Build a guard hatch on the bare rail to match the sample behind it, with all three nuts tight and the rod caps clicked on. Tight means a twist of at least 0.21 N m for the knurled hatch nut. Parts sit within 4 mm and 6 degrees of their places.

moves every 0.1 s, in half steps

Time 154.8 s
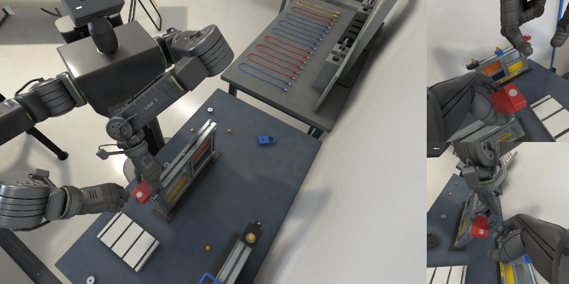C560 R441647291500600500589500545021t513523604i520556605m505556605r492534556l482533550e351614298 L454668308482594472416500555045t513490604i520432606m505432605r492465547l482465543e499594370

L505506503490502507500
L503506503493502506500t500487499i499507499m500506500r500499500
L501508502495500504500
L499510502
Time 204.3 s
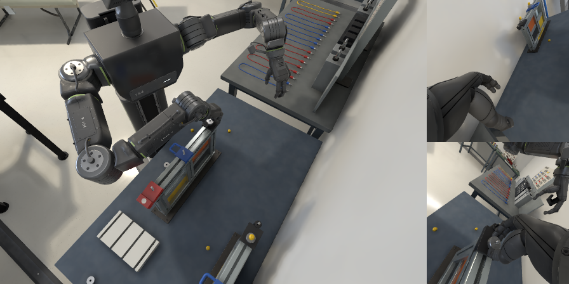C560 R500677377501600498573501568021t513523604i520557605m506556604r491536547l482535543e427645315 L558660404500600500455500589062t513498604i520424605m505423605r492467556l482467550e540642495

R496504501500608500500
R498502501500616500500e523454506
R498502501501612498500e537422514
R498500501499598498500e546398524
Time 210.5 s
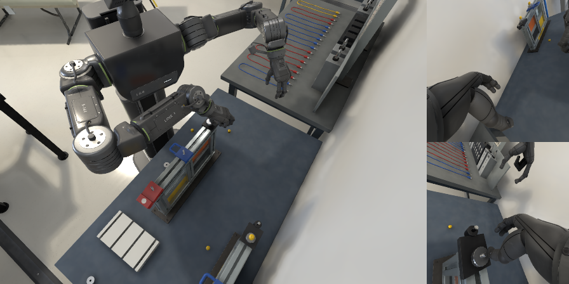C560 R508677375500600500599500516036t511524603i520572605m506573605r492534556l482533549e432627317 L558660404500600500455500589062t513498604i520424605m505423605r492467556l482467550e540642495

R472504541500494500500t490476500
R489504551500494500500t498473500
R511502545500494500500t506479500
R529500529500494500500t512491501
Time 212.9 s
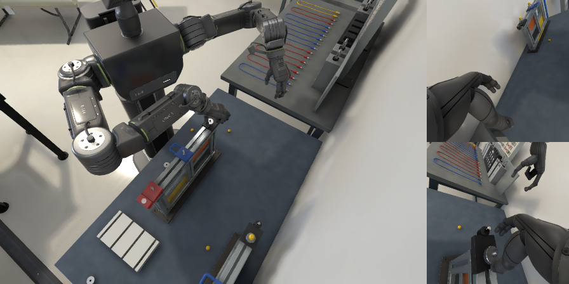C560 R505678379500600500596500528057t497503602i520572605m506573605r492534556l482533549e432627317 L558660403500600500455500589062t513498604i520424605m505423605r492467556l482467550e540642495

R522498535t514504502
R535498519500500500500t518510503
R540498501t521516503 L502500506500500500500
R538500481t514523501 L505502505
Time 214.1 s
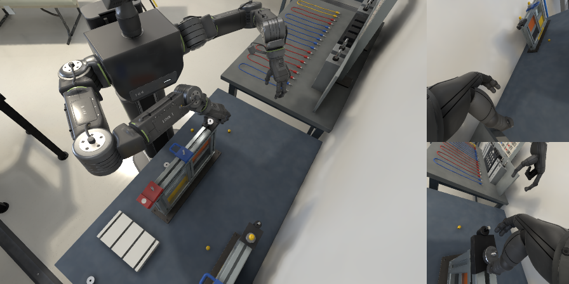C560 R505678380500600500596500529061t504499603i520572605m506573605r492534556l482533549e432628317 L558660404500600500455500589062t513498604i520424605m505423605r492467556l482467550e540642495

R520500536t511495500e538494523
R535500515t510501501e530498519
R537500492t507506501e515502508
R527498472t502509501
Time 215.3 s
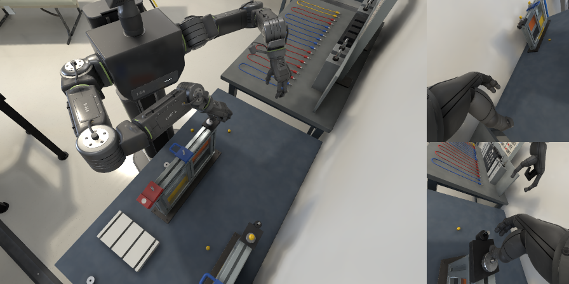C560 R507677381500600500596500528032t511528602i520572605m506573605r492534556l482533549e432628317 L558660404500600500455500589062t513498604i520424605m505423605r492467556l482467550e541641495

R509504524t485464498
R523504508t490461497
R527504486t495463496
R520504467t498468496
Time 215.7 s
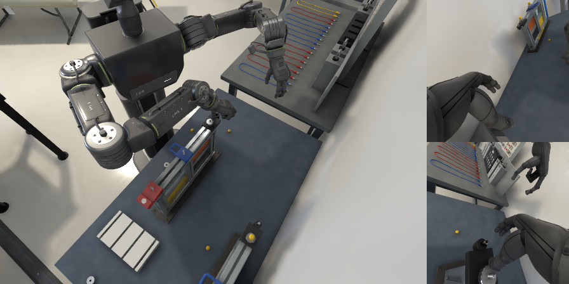C560 R511677383500600500596500529049t505511604i520572605m506573605r492534556l482533549e437628320 L558660404500600500455500589062t513498604i520424605m505423605r492467556l482467550e540642495

R504504455t500475496e482502488
R483502455t499481496e473496485
R465500470t505488497
R460498492t507508502
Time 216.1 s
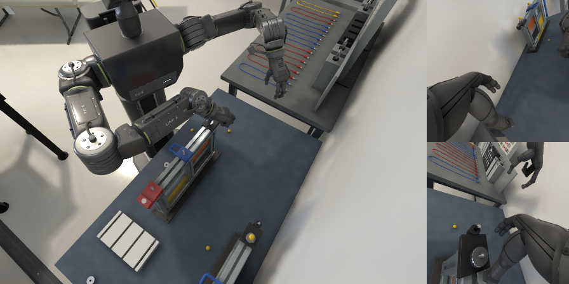C560 R508678375500600500596500528070t507490601i520572605m506573605r492534556l482533549e432628317 L557660403500600500455500589062t513498604i520424605m505423605r492467556l482467550e540642495

R465498516t506514503
R476500532t505514503
R488500539
R505500538t504507501
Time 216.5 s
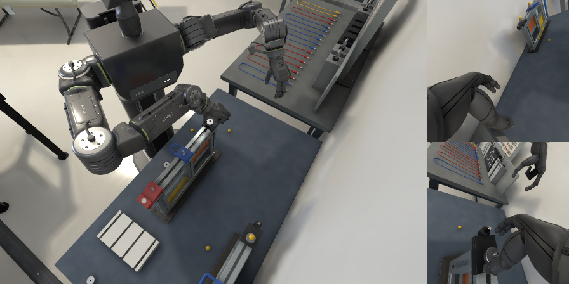C560 R505678380500600500596500529061t509499604i520572605m506573605r492534556l482533549e432628317 L558660404500600500455500589062t513498604i520424605m505423605r492467556l482467550e540642495

R522498533t505509501
R535498515t505511501
R539498491t502513501
R529500469t498511500
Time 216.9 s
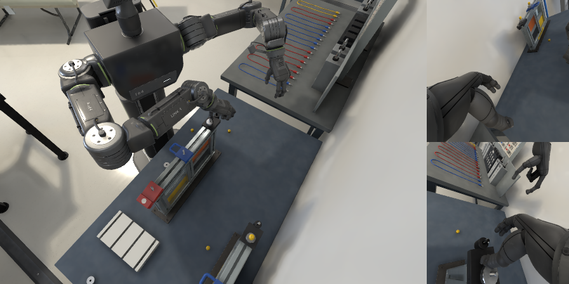C560 R511678382500600500596500528051t517509605i520572605m506573605r492534556l482533549e437628320 L558660405500600500455500589062t513498604i520424605m505423605r492467556l482467550e540642495

R510500456t495507500
R488500458t496502500
R470498473t497497500
R460498492t498493500
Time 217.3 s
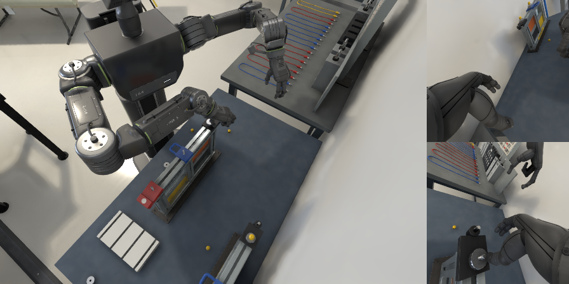C560 R509678375500600500596500529045t511515604i520572605m506573605r492534556l482533549e433629317 L558660404500600500455500589062t513498604i520424605m505423605r492467556l482467550e540642495

R460498513t500491500e486492494
R458498520500494500500t502490500
R450496514500486500500t506487500
R452496505500484500500t511488500
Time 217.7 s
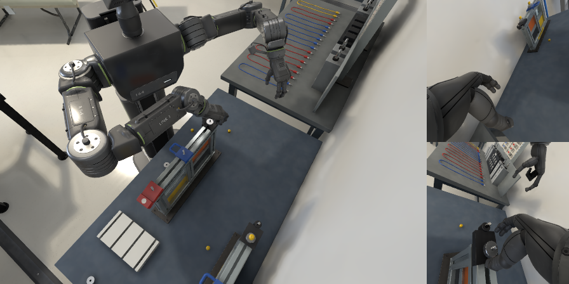C560 R503678377500600500595500532054t508506604i520572605m506573605r492534556l482533549e429628315 L558660404500600500455500589062t513498604i520424605m505423605r492467556l482467550e540642495

R471496500500488500500t507496500
Rt501501500
R499500498t499504501
hold
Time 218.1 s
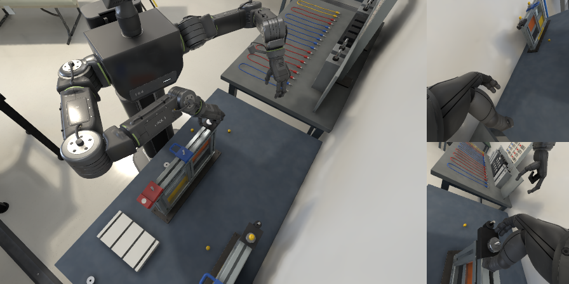C560 R500678377500600500593500537056t513505604i520572605m506573605r492534556l482533549e426628314 L558660404500600500455500589062t513498604i520424605m505423605r492467556l482467550e540642495

Rt499502500
hold
hold
hold
hold
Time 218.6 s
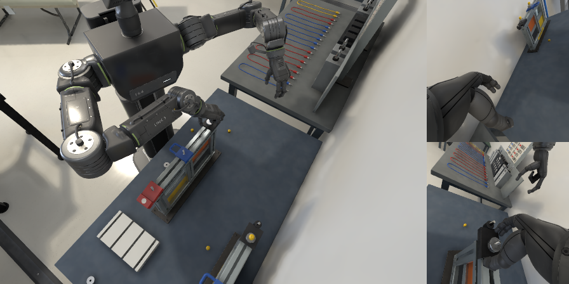C560 R500677377500600500593500537054t513506604i520572605m506573605r492534556l482533549e426628314 L558660404500600500455500589062t513498604i520424605m505423605r492467556l482467550e540642495

Rt502514500i497488500m498487500
Rt502524501i498489501m497489502
Rt504532496i498490501m498489501
Rt504531493i500489500m499488500
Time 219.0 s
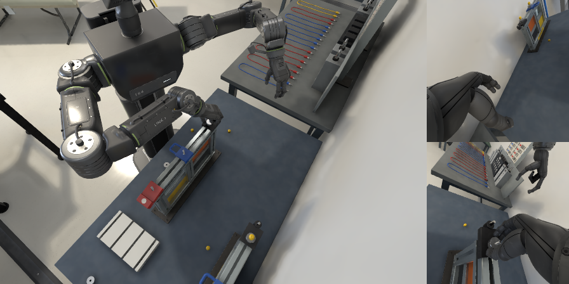C560 R499678377500600500593500537026t515523605i518561606m503561607r492534556l482533549e426628314 L558660404500600500455500589062t513498604i520424605m505423605r492467556l482467550e540642495

Rt505537485i499488499m500488498
Rt504536484i499489499m500490499
Rt502537482i499486497m501486496
Ri499485497
hold
Rt502537481m501487496
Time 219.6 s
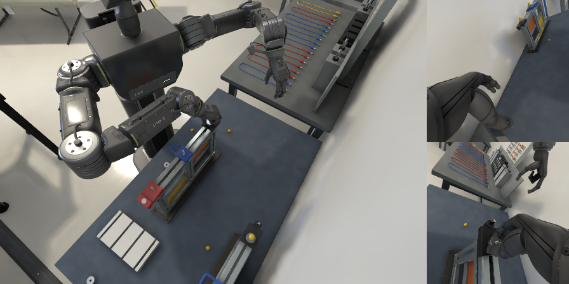C560 R499677377500600500593500537019t516526606i518558607m502557608r492534556l482533549e426628314 L557660404500600500455500589062t513498604i520424605m505423605r492467556l482467550e540642495

Ri499487497
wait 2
R492500500500524500500
R483500499500548500500
R484500500500564500500
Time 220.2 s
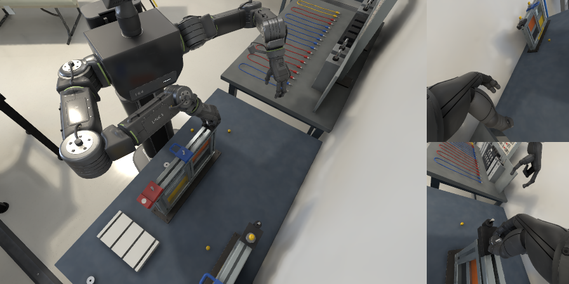C560 R498677377500600500598500520019t514530605i519562608m502561609r492534556l482533549e426628314 L558660404500600500455500589062t513498604i520424605m505423605r492467556l482467550e540642495

R488500503500566500500e532488516
R491500505500566500500e542464525
R493500504500568500500m501481494e550440536
R495500504499568502500t508531483e555426547
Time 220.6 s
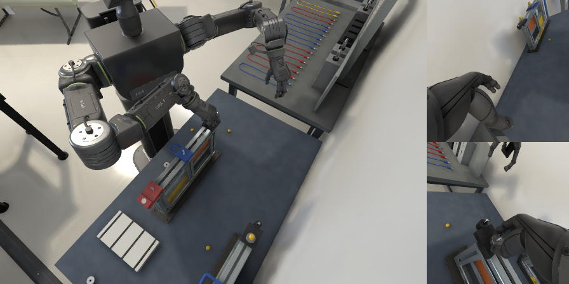C560 R497677378501600500598499479019t510532604i520563608m502563609r492534556l482533549e432622318 L558660404500600500455500589062t513498604i520424605m505423605r492467556l482467550e540642495

R495500504499564502500e555426555
R494500502499546502500m502479493
Rt509530483
hold
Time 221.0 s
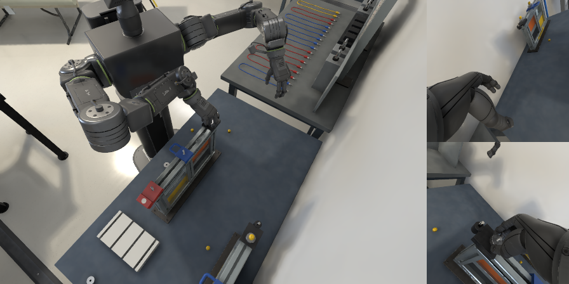C560 R498677378501600500590499456019t511532604i521563608m503563609r492534556l482533549e439613324 L558660404500600500455500589062t513498604i520424605m505423605r492467556l482467550e540642495

hold
hold
R492500500501520502500e515468525
R494500502501540502500e528442546
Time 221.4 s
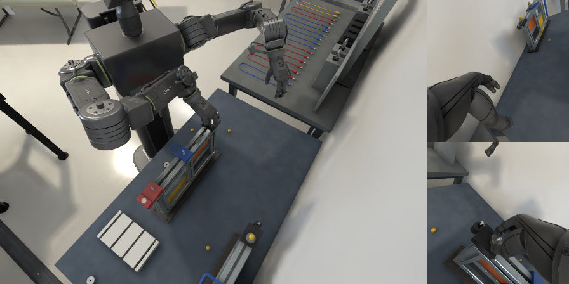C560 R498677378501600500587499451019t511532604i521563608m503564609r492534556l482533549e439612326 L558660404500600500455500589062t513498604i520424605m505423605r492467556l482467550e540642495

R495500504501552502500e538438562
R495500504501556502500e537446566
R495500504501556502500e534446569
R494500502501558502500e531448572
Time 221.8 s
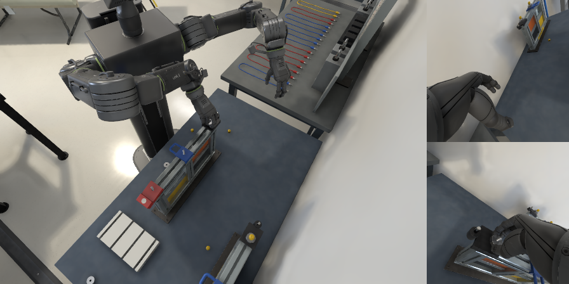C560 R498677379501600500567499425019t509533604i521563608m504565609r492534556l482533549e446601337 L558660404500600500455500589062t513498604i520424605m505423605r492467556l482467550e540642495

R494500502501558502500e529456573
R492500502501554502500e525466568
R492500502501538502500e517480547
hold
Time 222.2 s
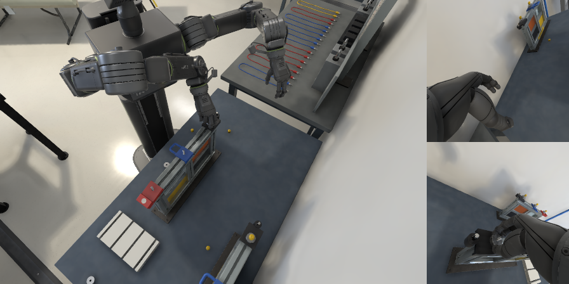C560 R499677379501600499544499410018t507533603i522562608m503564609r492534556l482533549e449594348 L558660404500600500455500589062t513498604i520424605m505423605r492467556l482467550e540642495

hold
hold
hold
R496500493t509522490i496487498m501484496
R501500487t503508497i498496499m500494499
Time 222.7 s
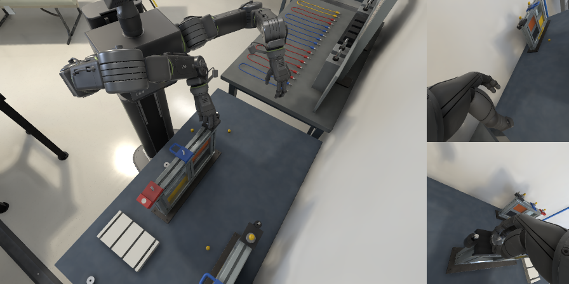C560 R499677379501600499543499410018t507532604i523562608m503563609r492534556l482533549e450594349 L558660404500600500455500589062t513498604i520424605m505423605r492467556l482467550e540642495

R504500484t500499500i500501500m500501500
R506500486501496502500i500503500m500503500
R506500492501460502500t501502499i500504500m500505500e488532451
R503500497501420502500t501503499i500504500m500505500e467550414
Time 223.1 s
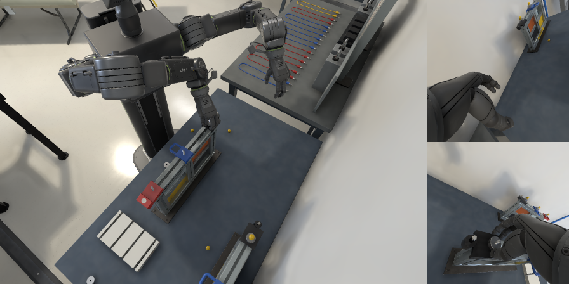C560 R500677378499600500555500416028t506524605i523564608m503565609r492534556l482533549e449595346 L558660404500600500455500589062t513498604i520424605m505423605r492467556l482467550e540642495

R499500498500392500500t502499499i499504499m500505499e445556395
R497500497502380499500t504493499i498503498m501506497
R495500497502378499500t505486499i498505498m502509497
R496498499500376500500t504486499i498503499m502504498e421520433
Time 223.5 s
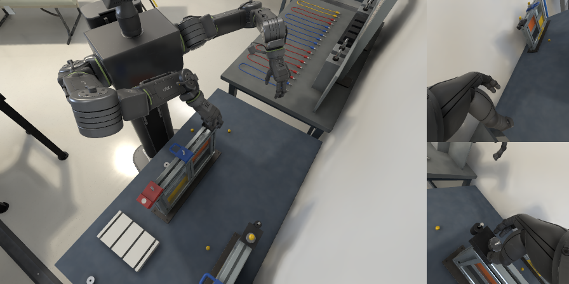C560 R500678377499600500596501474044t511515604i521569606m504573606r492534556l482533549e438604328 L558660404500600500455500589062t513498604i520424605m505423605r492467556l482467550e540642495

R494498502499376498500t503491499i499501499m501499499e431508453
R496498501501384498500t500498500m501495500
R498496501503420497500m501495500
Rt499502501i500499500
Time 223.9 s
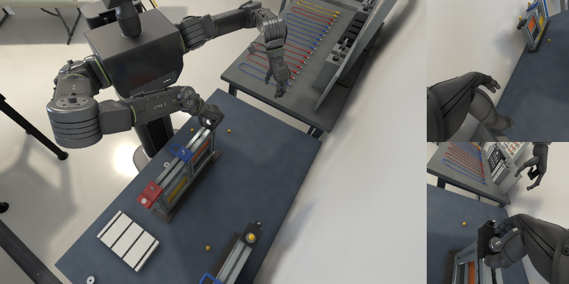C560 R499678377499600499595501532048t513509604i520569605m505570606r492534556l482533549e428604322 L558660404500600500455500589062t513498604i520424605m505423605r492467556l482467550e540642495

R500496500501488498500
R498498501
hold
Rt501505500i498494500m498495500 L496498501
Rt502518500i498491501m497489501
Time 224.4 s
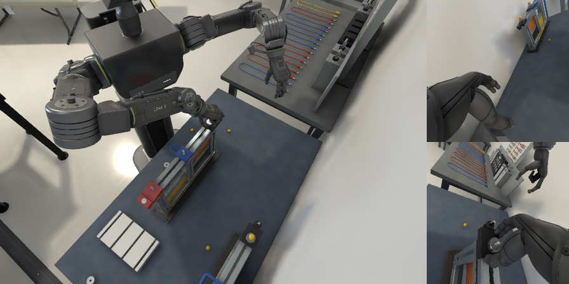C560 R500678377500600500593500537044t513511605i519567605m505568606r492534556l482533549e427604321 L558660404500600500455500589062t513498604i520424605m505423605r492467556l482467550e540642495

Rt504530496i499491501m498489501
Rt504531494i500490501m499488500
Rt505534488i500489500m500490499
Rt505537483i499488498m500490498
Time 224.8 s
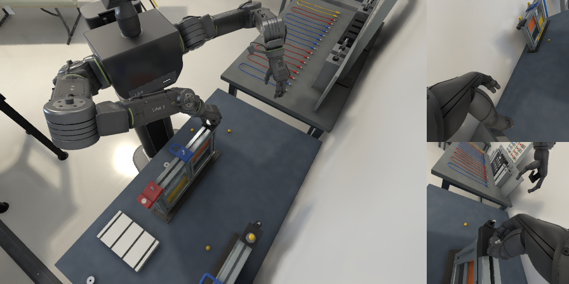C560 R499678377500600500593500537020t515526605i519559607m503558607r492534556l482533549e427604321 L557660404500600500455500589062t513498604i520424605m505423605r492467556l482467550e540642495

Rt504537482i498484496m501486496
hold
hold
Rm501488496
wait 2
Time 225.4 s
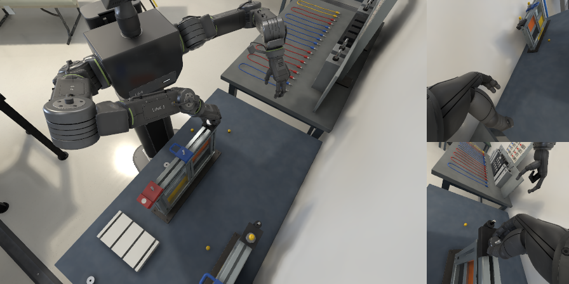C560 R499677377500600500593500537019t514526606i518558607m503557608r492534556l482533549e427604321 L557660404500600500455500589062t513498604i520424605m505423605r492467556l482467550e540642495

R490500501500524500500
R481500499500546500500
R482500501500562500500
R488500501499568498500
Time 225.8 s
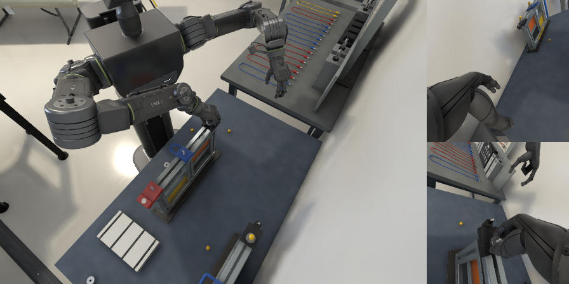C560 R498677377500600500599500516019t510530605i519561608m503562609r492534556l482533549e427604321 L558660404500600500455500589062t513498604i520424605m505423605r492467556l482467550e540642495

R490500501500570500500m501482494e538496523
R492500502500570500500t511531484m501480494e546490531
R494500502500570500500t513530485i497482496e550486536
R494500500498566501500t513529485i496483496m500477493
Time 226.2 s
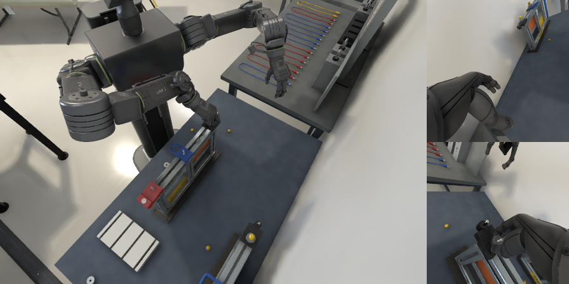C560 R498677379501600500597500475018t510533604i521561608m504566610r492534556l482533549e434603326 L558660405500600500455500589062t513498604i520424605m505423605r492467556l482467550e540642495

R493500496498546501500i496484496m500475492
Ri496485496
R492500494
hold
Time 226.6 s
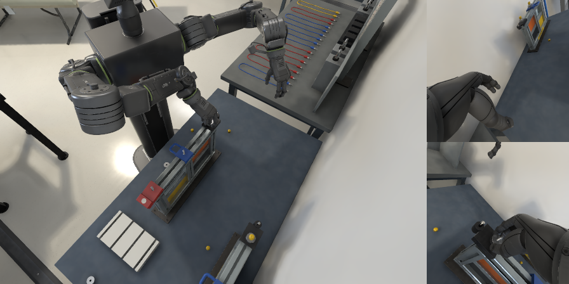C560 R498677378501600500590499457019t513533604i520563608m502564609r492534556l482533549e438603329 L558660404500600500455500589062t513498604i520424605m505423605r492467556l482467550e540642495

hold
R494500500501522502500e516476529
R494500500501542502500e529460552
R494500502501554502500e538480547
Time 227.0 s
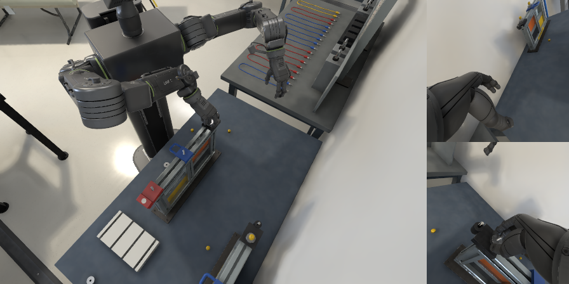C560 R498677378501600500588500452019t512533604i520564608m502564609r492534556l482533549e440599333 L558660404500600500455500589062t513498604i520424605m505423605r492467556l482467550e540642495

R494500502500558500500
R494500500500558500500
R491500498498558501500e535484552
R492500500499558502500e533470566
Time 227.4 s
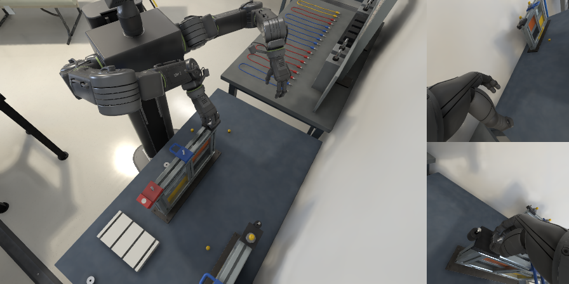C560 R499677379501600500564500423017t514534604i521562607m501565609r492534556l482533549e447598340 L558660404500600500455500589062t513498604i520424605m505423605r492467556l482467550e540642495

R491500498499556502500e528466569
R489500497501540502500e517478547
R484500496500522500500
Rt498517489
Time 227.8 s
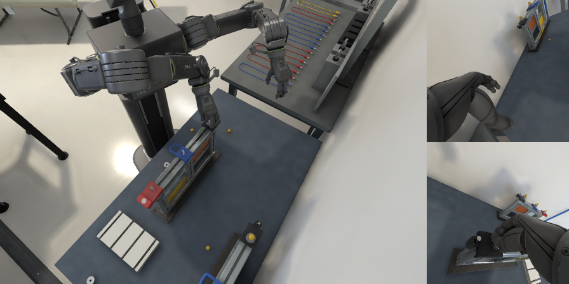C560 R500677379501600500544500410000t523552595i520557607m501564609r492534556l482533549e450593349 L559660404499600500455500589062t513498604i520424605m505423605r492467556l482467550e540642495

Rt498510493
hold
Rt499504497i498489498m501487496
Rt498500500i500495499m501497499
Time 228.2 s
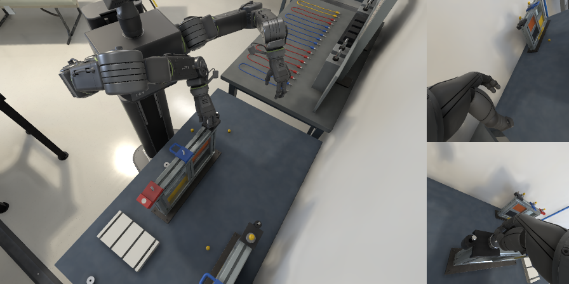C560 R499677378501600499542499409000t523558592i518562607m502557608r492534556l482533549e450593349 L558660404500600500455500589062t513498604i520424605m505423605r492467556l482467550e540642495

Rt498497502i501498500m500503501
Rt498496502i501499500m500503500
Rt498495503i500498500m500502500
Rt498493503i499498499m500501499
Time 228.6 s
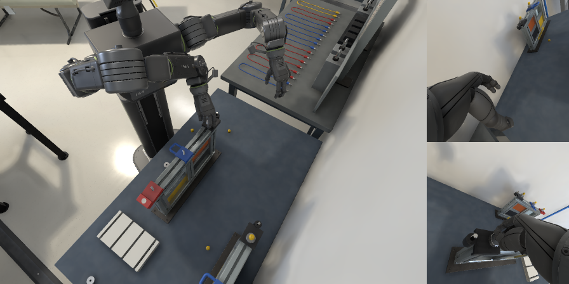C560 R498677379500600499542499409000t523558591i520567607m502564609r492534556l482533549e450593349 L558660404500600500455500589062t513498604i520424605m505423605r492467556l482467550e540642495

Rt496484507i498499498m501502498
Rt492464512i499502498m502505497
Rt489451510i499506498m502509496
Rt487443506i500507498m503509496
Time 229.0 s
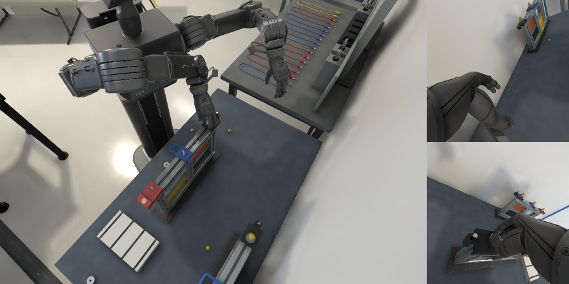C560 R498677379501600499542499409015t520541597i519570605m503569606r492534556l482533549e450593349 L558660404500600500455500589062t513498604i520424605m505423605r492467556l482467550e540642495

Rt488446503i500504499m502503499
Rt494474500i501499500m501498500
Rt501505501i501496501
Rt504515503
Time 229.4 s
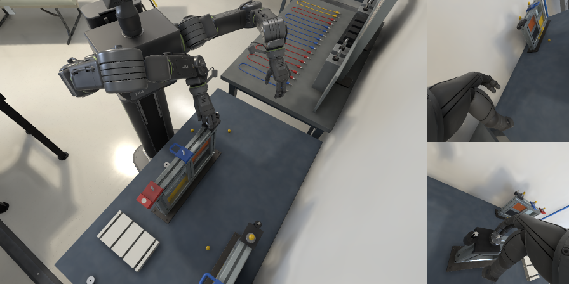C560 R498678379500600500542500409066t509493602i519573605m505571605r492534556l482533549e450594349 L558660404500600500455500589062t513498604i520424605m505423605r492467556l482467550e540642495

Rt503513502
Ri500499500
hold
hold
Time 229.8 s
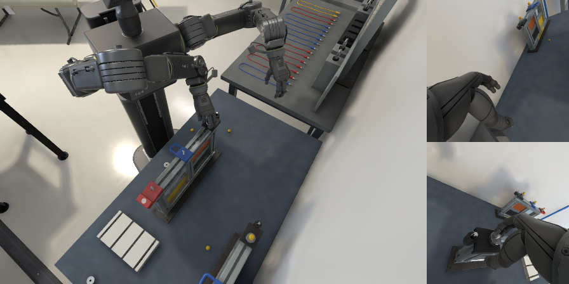C560 R498677379500600500542500409049t512508604i520570605m505570605r492534556l482533549e450593349 L558660404500600500455500589062t513498604i520424605m505423605r492467556l482467550e540642495

R498496501
R500484500500498500500
R506470498502494501500
R526468495505476505500
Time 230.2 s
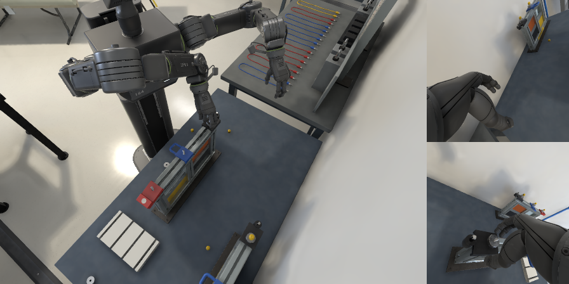C560 R499674379499600501544501410049t512509604i520570605m505570605r492534556l482533549e449593348 L558660404500600500455500589062t513498604i520424605m505423605r492467556l482467550e540642495

R547478489510456507500e485534446
R558488477513438509500e483568418
R554498464513428509500e473564418
R533498447508424506500e454540424
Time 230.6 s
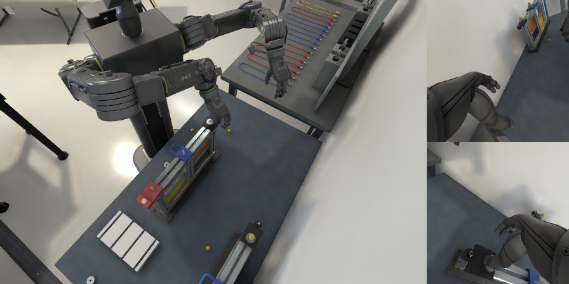C560 R508672376493600506570510429049t512509604i520570605m505570605r492534556l482533549e445601337 L558660404500600500455500589062t513498604i520424605m505423605r492467556l482467550e540642495

R504494434504422501500e432534419
R465486419501426496500e397532406
R432480407497432490500e363528405
R405476400496444485500e335522416
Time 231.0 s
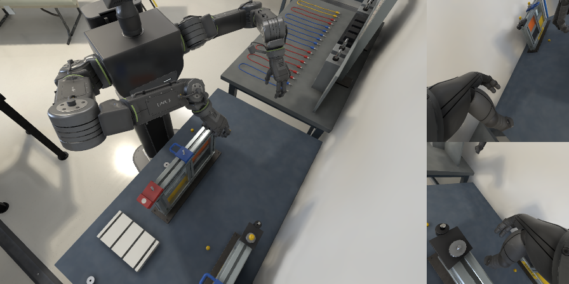C560 R503670360492600502596508473049t512509604i520570605m505570605r492534556l482533549e428606321 L558660404500600500455500589062t513498604i520424605m505423605r492467556l482467550e540642495

R389476402495452483500e319528432
R379480409497460482500e306534453
R375486417499462482500e300546475
R370496422499466482500e298556499
